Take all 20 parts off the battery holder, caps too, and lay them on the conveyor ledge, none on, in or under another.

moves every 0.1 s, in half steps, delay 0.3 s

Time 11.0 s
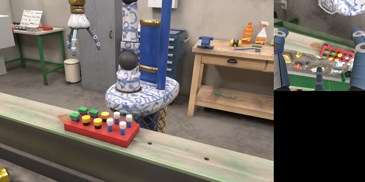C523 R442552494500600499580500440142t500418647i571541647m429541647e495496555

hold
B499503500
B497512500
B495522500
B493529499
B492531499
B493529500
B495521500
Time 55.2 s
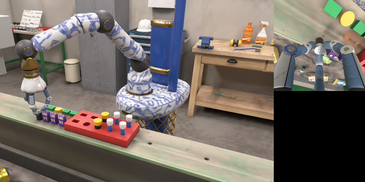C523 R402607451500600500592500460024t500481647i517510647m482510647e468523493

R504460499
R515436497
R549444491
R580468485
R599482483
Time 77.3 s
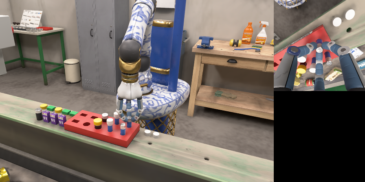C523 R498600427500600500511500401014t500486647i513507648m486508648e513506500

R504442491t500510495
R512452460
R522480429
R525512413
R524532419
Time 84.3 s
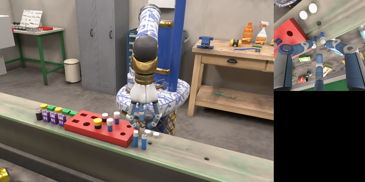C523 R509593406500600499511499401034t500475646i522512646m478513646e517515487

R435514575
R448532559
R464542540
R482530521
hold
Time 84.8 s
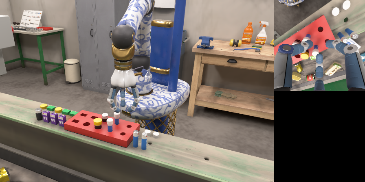C523 R491589427500600499511499401035t500474646i522513646m478513646e511504502

R500500502
hold
R500504500t500502500i498499500m502499500
R498516500t500507500i494496500m506496500
R498528500t500509500i493496500m507496500
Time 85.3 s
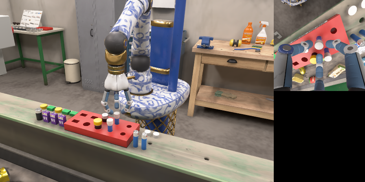C523 R486595432500600500511500401035t500474646i522513646m478513646e509503504

R500522500t500505498i493496497m507496497
R500508500t500501500i499500500m501499500
R498502500500498500500t500504499i495497498m505497498
R496500501t500512495i486492493m515492493
R489500506500500500500t500519490i477487485m523487485
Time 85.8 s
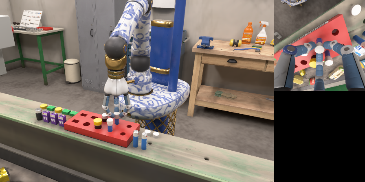C523 R486599432500600500511500401021t500482646i516509646m484509646e509504503

R482498509t500519489i476486484m524486484
R482494507t500519490i477487485
R487488506
R487482504t500517491
R491482502i474489485m522483484
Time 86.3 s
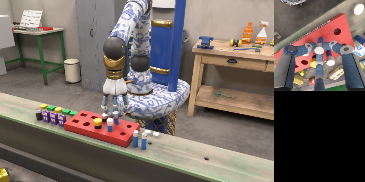C523 R484600433500600500512500401017t500484645i515508645m486509645e508504503

R500484500
R509488498i473490484m521482484
R511492496
hold
R500500500i477490486m524486484
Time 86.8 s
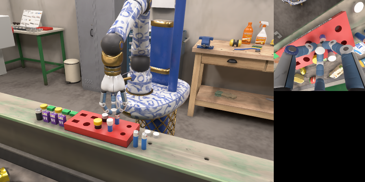C523 R483596433500600500511500401016t500485645i515506645m486510645e508503504

hold
hold
hold
R528492491t500515492i480490488m523488486e515500499
R556488482t500513493i482491489m522489487e523502498
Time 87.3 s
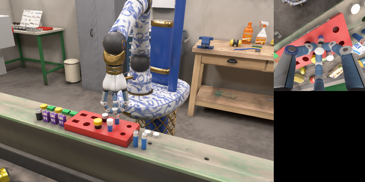C523 R484595433500600500512500401016t500485645i513508645m484508646e508503504

R582492475t500512494i483492491m521490488e525504495
R591498473i484492491m520491489e527506489
R599504470t500511494i485492491m519491489
R599512470
R597520472t500511495i485493492m518491490
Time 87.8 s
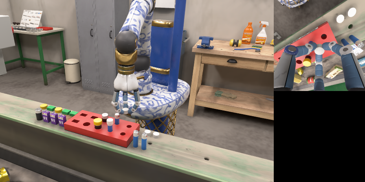C523 R495594430500600500512500401016t500485645i513508645m484508646e512504504

R595528472
R587542474t500510495i485494492
R574558478
R545568486
R519568496
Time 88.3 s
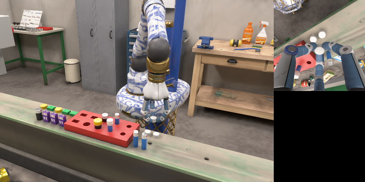C523 R523599421500600501512501401017t500485645i514508645m484508646e521508497

R504550501
R500528502
R498512500
hold
hold
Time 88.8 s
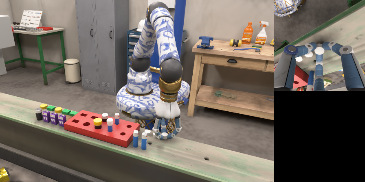C523 R531613418500600501512501401017t500485645i514508645m484508646e526514490

hold
R500498502t500505498i492497497m509496496
Rt500499500i499500500m501500500
R500500500i501500500m499500500
Rt500499500i501501500m499500500
Rt500498500i501501500m499501500
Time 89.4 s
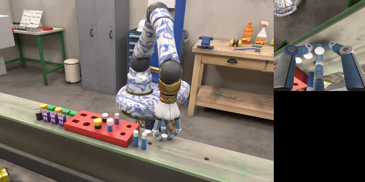C523 R531615418500600500512500401018t500484645i514508646m484509646e526514489

R500498500t500498500i502502500m498502500
R500494500t500493500i506504500m494504500
R498486500i506504500
R492458500m497502500
R480430500t500498501
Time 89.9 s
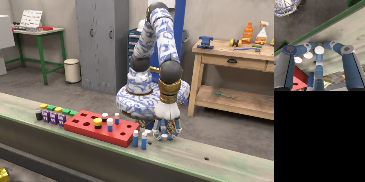C523 R531615418500600500512500401023t500481646i517509646m482510646e526514489

R451424501
R422436501
R402452501
R398462501e472492507
R394468502
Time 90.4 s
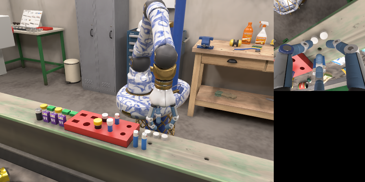C523 R524601419500600500512500401035t500474647i522513646m478513646e522510494

R394474502
R389480503
R396490502
R418512502
R447532502
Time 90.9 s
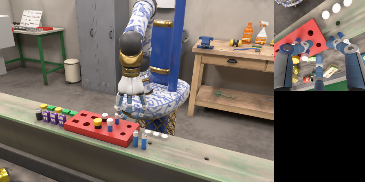C523 R496592419500600500512500401035t500474647i522513646m478513646e514508496

R473526501
hold
hold
hold
R500514500t500503500i499499501m501500501
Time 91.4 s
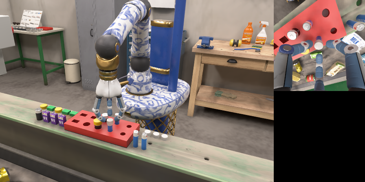C523 R480595420500600500512500401035t500474647i522513646m478513646e507510492

R500526500t500509500i494496501m506497501
R500522500t500511500i490494500m510495500
R500510500t500504499i495497498m505497498
R498502502t500511495i486492493m514492493
R495500503t500517491i480489488m520488488
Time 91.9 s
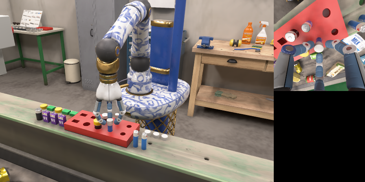C523 R480599420500600500512500401027t500480647i520511647m480511647e507510492

R489500506t500520490i476487485m524486485
R482498509t500520489i476486484m525486483
R484494507m526485483
R487488504t500518490i476487485
R487482504m524484483
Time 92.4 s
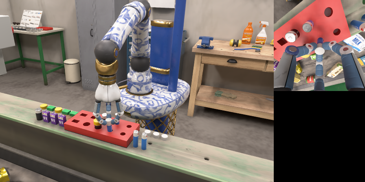C523 R479600420500600500512500401016t500486645i514508645m485509646e507511492

R491484502t500517491i475489485m522484485
R500486500t500514492i476491486m519484486
R507486497
R511490496
Ri478491487
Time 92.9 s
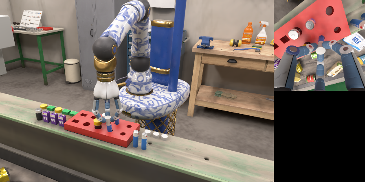C523 R478597421500600500512500401016t500487645i516507646m486510646e506510493

Rt500516491i479490487m523487485
Rt500517491m524487485
hold
hold
R529496497t500515492i481490489m522488487
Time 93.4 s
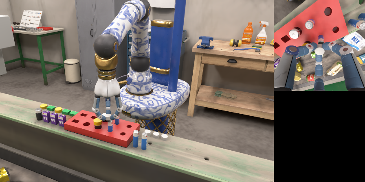C523 R479595420500600500512500401016t500486646i513508645m484508646e506510493

R560494495t500514493i482491490m521489488
R587496494i483491491
R597502492t500513493i484492491m520490489
R603508492
R603510492t500512494i484492491m519490489
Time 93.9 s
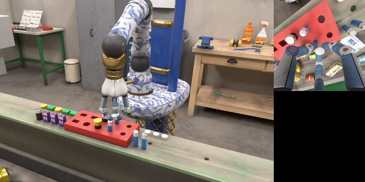C523 R485595420500600500512500401016t500486646i513508645m484508646e509509494

R603512493e541506498
R603512493
R603514492i484493492m518490490
R597520492
R591534493
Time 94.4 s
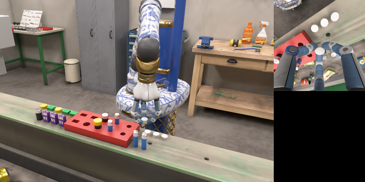C523 R515597417500600500512500401016t500486646i514508646m484509646e518509494

R579546493
R547560497
R516566499
R500550502
R498528502
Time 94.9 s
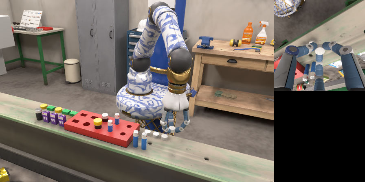C523 R538606415500600500512501401016t500486646i514509646m484509646e528514490

R500510502
hold
hold
Rt500506497i492496496m510495495
Rt500501500i500499500m501500500
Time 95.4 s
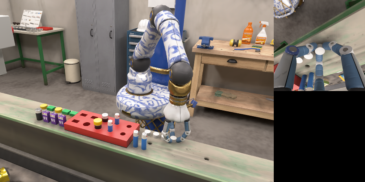C523 R539615415500600500512500401016t500486646i514509646m484509646e529517487

Rt500499500i501500500m499500500
Rt500499500i501501500m499501500
Rt500498500i501501500m498501500
Rt500498500i502502500m498501500
R500496500t500493500i505504500m495503500
R498486500i506504500m494504500
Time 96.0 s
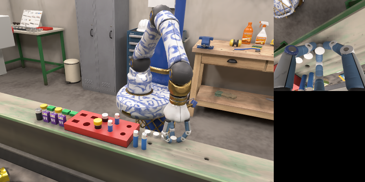C523 R539615415500600500512500401020t500483646i516509646m482510646e529517487

R494454501i504502500m497502500
R485428503t500498500m500500501
R452430515
R418448525
R398462531
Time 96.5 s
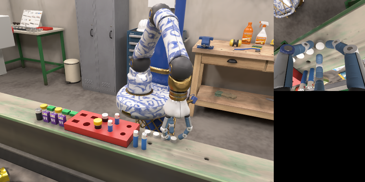C523 R538608415500600500512500401034t500476646i521513646m477513646e529515489

R394472532
R394478532
R394482534e472482527
R394486534
R396490533
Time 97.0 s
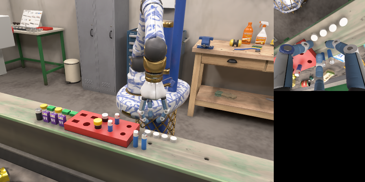C523 R515597423501600500512499401033t500476646i522513646m478512647e519507498

R407502529
R426512522
R459512512
hold
hold
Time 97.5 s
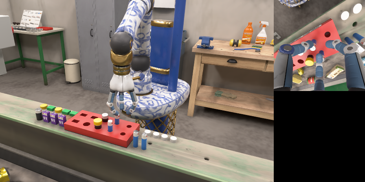C523 R489595431501600500512500401033t500476646i522513646m478512647e511504504

hold
hold
R500514500t500502500i499499500m504498499
R500528500t500508500i494496500m508495499
R500524500t500511500i491494500m511494499
